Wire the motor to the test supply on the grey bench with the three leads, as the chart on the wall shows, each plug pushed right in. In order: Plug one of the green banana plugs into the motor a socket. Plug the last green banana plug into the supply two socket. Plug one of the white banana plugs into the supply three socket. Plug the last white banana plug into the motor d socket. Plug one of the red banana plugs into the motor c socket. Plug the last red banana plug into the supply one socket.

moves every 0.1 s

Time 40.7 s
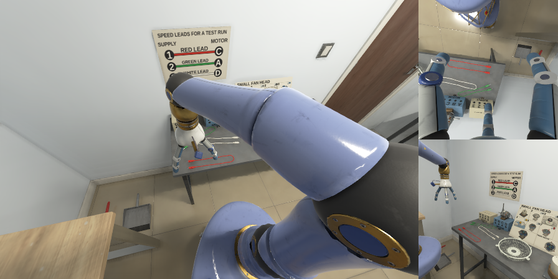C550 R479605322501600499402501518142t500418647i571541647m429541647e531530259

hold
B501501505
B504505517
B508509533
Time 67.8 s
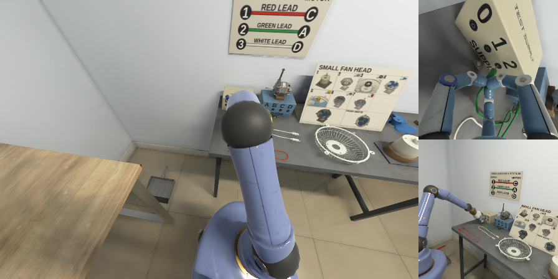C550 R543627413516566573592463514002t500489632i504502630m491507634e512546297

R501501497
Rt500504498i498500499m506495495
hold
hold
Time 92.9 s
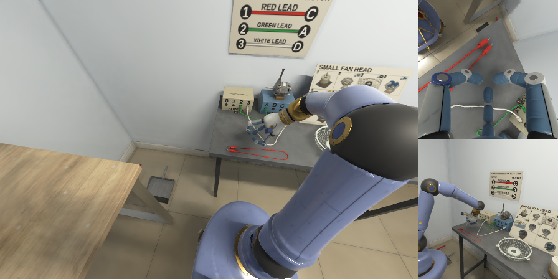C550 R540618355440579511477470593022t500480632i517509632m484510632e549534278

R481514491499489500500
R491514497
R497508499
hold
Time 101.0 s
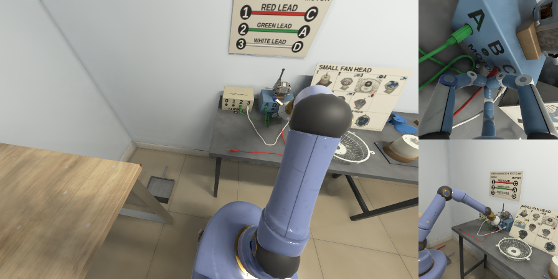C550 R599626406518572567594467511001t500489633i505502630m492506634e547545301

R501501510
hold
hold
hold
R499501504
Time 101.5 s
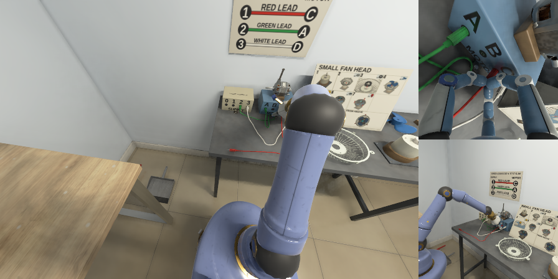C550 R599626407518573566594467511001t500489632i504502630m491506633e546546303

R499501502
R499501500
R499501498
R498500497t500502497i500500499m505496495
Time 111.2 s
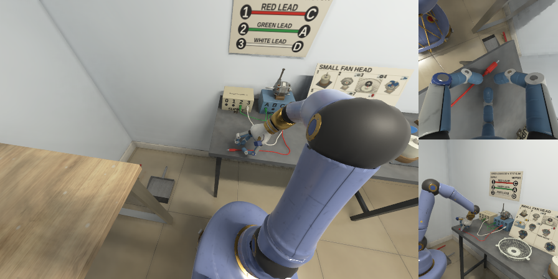C550 R529630349440580501463471588023t500481633i517510632m484510632e543535282

R483521499500498500500
R486517499500499500500
R489512500
R495506500
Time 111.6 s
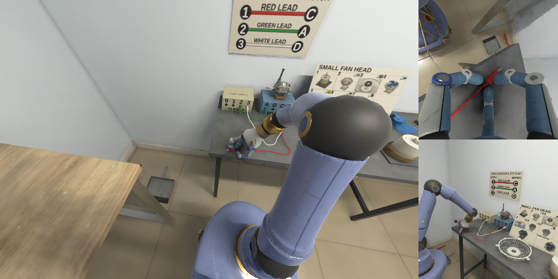C550 R524635349440580499461471588022t500482632i517510632m484510632e542536285

R497505500t500505500i496498500m503498500
Rt500505501m503497501
R497505501i496498500
Rt500503501i496497500m503497501
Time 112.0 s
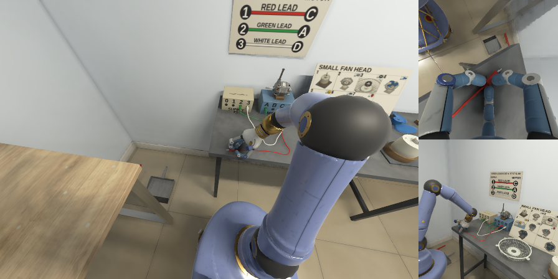C550 R523636349440580499461472588013t500487632i513508632m488509632e541536285

Rt500503501i496497500m503497500
Rt500503501i496497500m503496500
Rt500504501i496498500m503496500
Rt500500499i497499498m501498498
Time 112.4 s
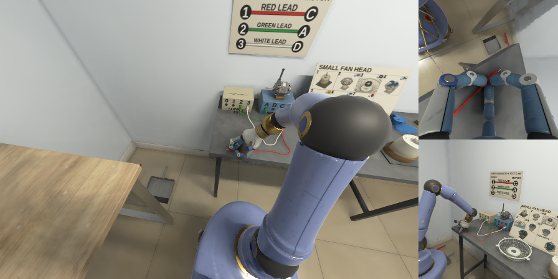C550 R523636349440580500461471588008t500489633i511506633m490508633e541536285

R499498500500501501500t500502497i495497496m504496496
R500486500500502502500
R502474500500504503500t500503498i496498497m504496497
R504468500500505503500i498499499
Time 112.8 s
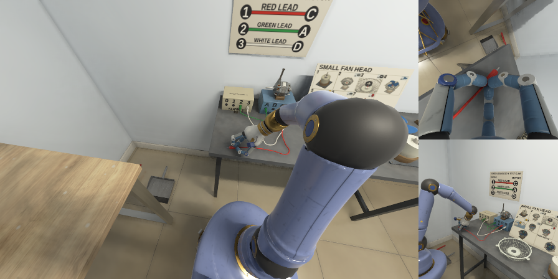C550 R524628349438578502466470589004t500489632i507504630m491507632e542534281

R504469500500505503500t500504499
R505475499501504503500t500504498i498499500m505496497
R504483499500503502500t500505498m506495496
Rt500503498i500500501m504496497
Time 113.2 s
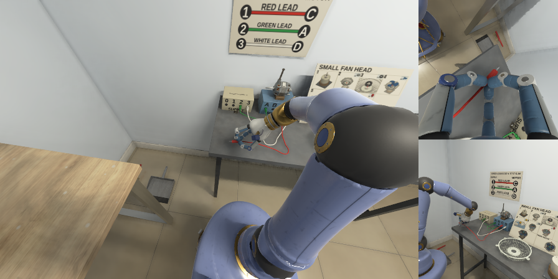C550 R526618349436576506472469591004t500489632i507504630m491507633e541532275

Rm504496496
hold
hold
R500499507501505501500
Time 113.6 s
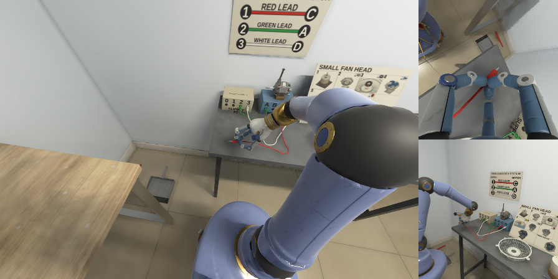C550 R526618349436576507473469591004t500489632i507504630m491507633e541532275

R500499514501512501500
R500500521500518501500
R499501526501523502500t500504497i499499500m505495495
R500500529501526502500t500505496i498499499m506494494
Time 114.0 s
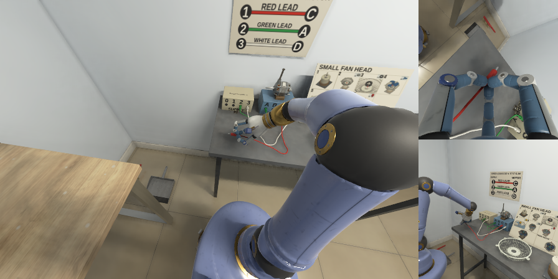C550 R526618360439575526502468595004t500489632i507504631m491507633e541532274

R501499530502528502500
R501500531502528502500
R501500533502528502500
R501500534503528501500
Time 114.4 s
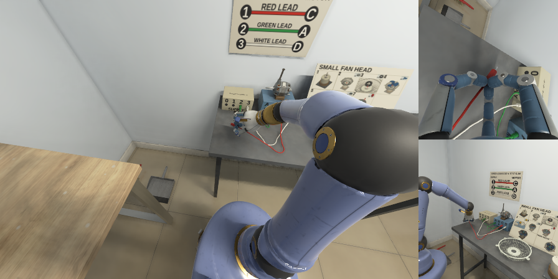C550 R528618376453572551541467585004t500489632i507504631m491506632e540532273

R500500534503529501500
R499500532503529501500
R499500531503528501500
R499501532503528500500
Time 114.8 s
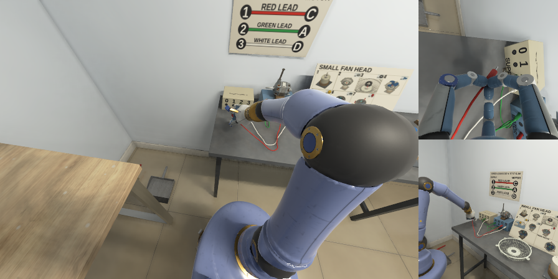C550 R529619390477570568573466559003t500490632i506503630m491506632e537532276

R498502532503528500500i497498498
R498503531503527500500t500505497i496498497m507495495
R498503530503524499500
R498504529504519499500
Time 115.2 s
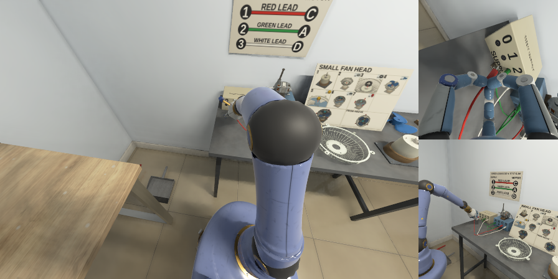C550 R530620404504568573589465528002t500490632i505503629m492507632e521537284

R499509528503514499500
R502514523502508499500
R502515517
R502509509
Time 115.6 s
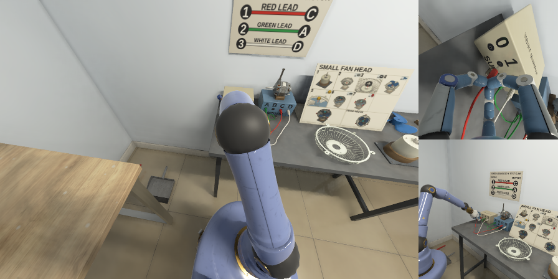C550 R531626413512566574592464518002t500490632i505503629m492507632e509545294

R500503503i498498499m506495496
Rt500503499i499499500m504495497
hold
Rt500503498
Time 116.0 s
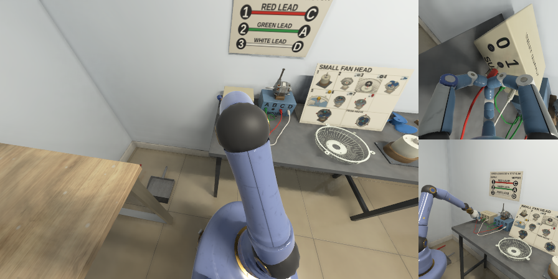C550 R531626413512566574591464518002t500490632i505503630m492507633e510545295

R500500501t500503498m503496497
R500500502m504496496
R501500503
hold
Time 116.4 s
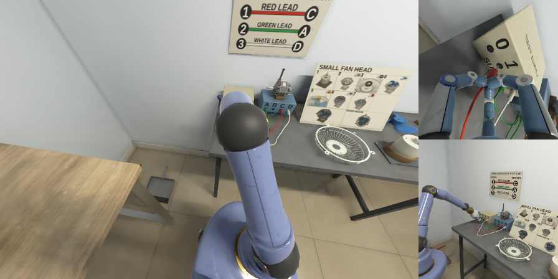C550 R532626414512566574591464518002t500490632i505503630m492507633e510546296

R501499503
R501499504
R502500505
R502499505t500504498
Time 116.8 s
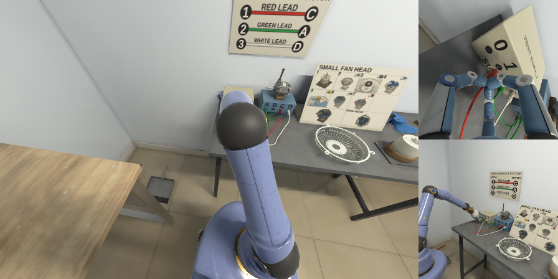C550 R532626415512566574591464518002t500489632i505503630m491507633e510546297

Ri499499499m506495495
R501499505t500505497i498499499m507495494
Rm508494494
Rm508495494
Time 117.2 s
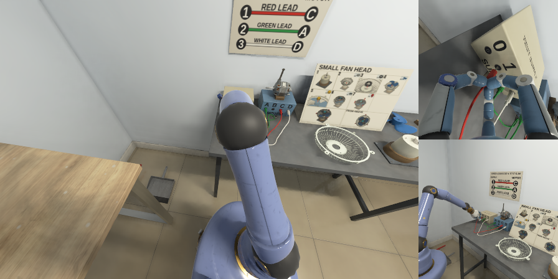C550 R532626416512566574591464518002t500489632i504502629m490507632e510547297

hold
hold
R501500502
R501500499
R501501498
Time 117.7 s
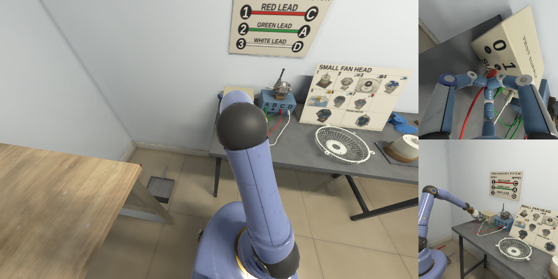C550 R532626415512566574591464518002t500490632i505503629m491507632e510546296

R502502499
Rt500503498i499500499m505495496
hold
R500499500
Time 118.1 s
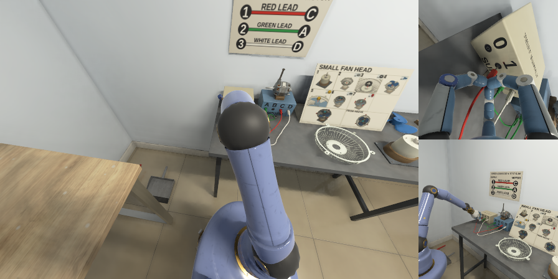C550 R532626415512566574591464518002t500490632i505503630m491507632e510546296

R501500501
R501500503i500499500m504496496
R501500503t500502499i501500501m503496497
R501500502t500503499i500500501m504496497
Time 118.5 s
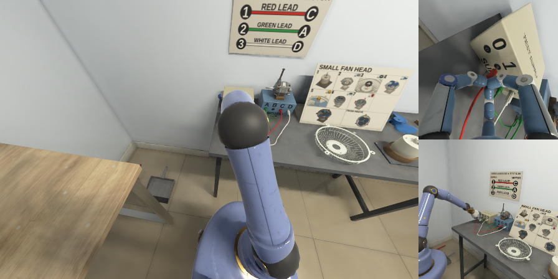C550 R533626416512566574591464518002t500490632i505503630m491507632e511546297

Ri499500500m504496496
R501499501t500504498m505495496
Ri498499499m506495495
R501500501t500505497i497498498m507494494
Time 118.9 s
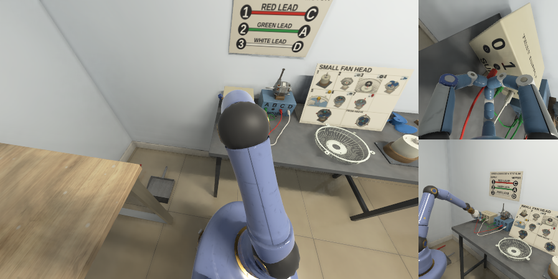C550 R533626416512566574591464518002t500490632i505503630m491507632e511546297

hold
R501500502500501500500
R500500504500502500500
R500500507500503500500
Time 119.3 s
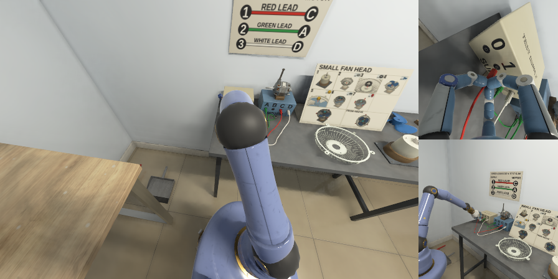C550 R533626416513566574592464517002t500490632i505503630m491507632e509547298

R501500509500503500500
R502500509500503500500
R502500510
R502500510
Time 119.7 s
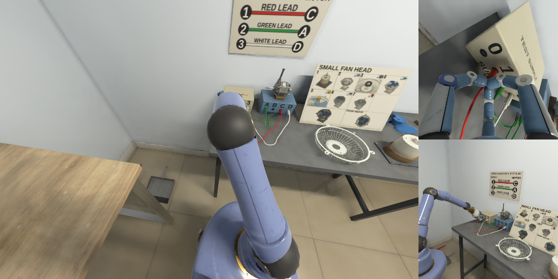C550 R533626419515567573592464514002t500489631i505502629m491506632e506550300

R503500507
hold
hold
R502500504
R502500502
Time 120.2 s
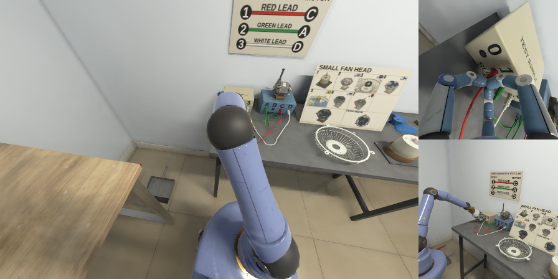C550 R533626419515566573592464514002t500489631i504502629m491506632e506550300

R502500499
R501501497t500505498m505496496
R501501497t500501499i499500499m502498498
R501500497t500499500i500500499m499500500
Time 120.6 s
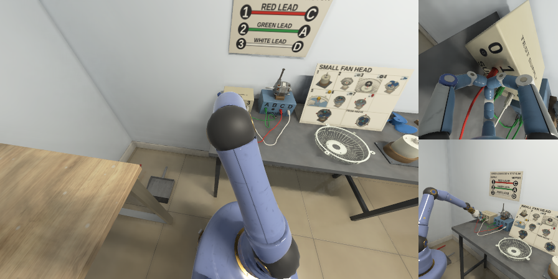C550 R533626418515566574592464514002t500489632i505502630m492507632e506550299

R500499496t500498500i501500500m498500500
R500497496t500497500i502501500m497501500
R499491493t500495500i506504501m495502500
R499482489t500498500i505504502m498501500
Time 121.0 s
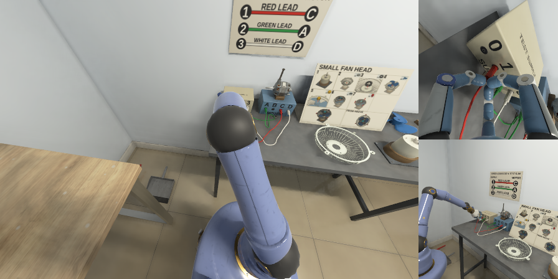C550 R532625415515566573592464514008t500486632i507503630m489507632e505548296

R499474485498499500500t500493500i510506502m494503500
R499469481496497500500t500489500i513507502m490505500
R500466477494494501500t500484501i516509502m486508501
R503464474491492502500t500485506i517510507m484509507
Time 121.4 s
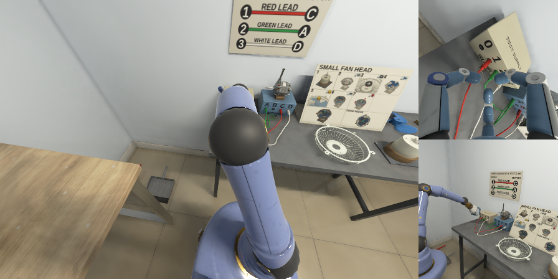C550 R532612407511570571592465520032t500474632i520511632m479512632e508542286

R506467473489490501500t500484512i516510512m484509512
R506472475488490501500t500484512i516509512m484509512
R505479481490492501500t500483508i515509508m485509508
R503486488493494500500t500489503
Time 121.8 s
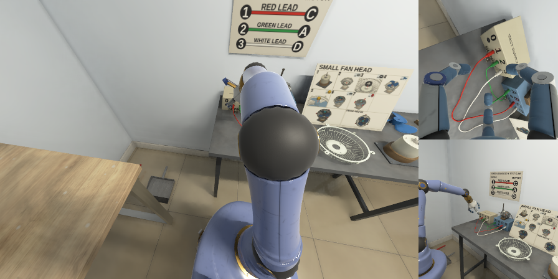C550 R533600397501580560588471537077t500454646i540523645m460523646e517536279

R501493494
hold
Rt500499500
Rt500499500
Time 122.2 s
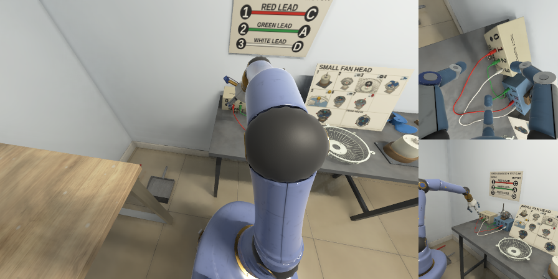C550 R534598395499582558587472541089t500448646i545526646m455526647e518535278

hold
hold
hold
hold
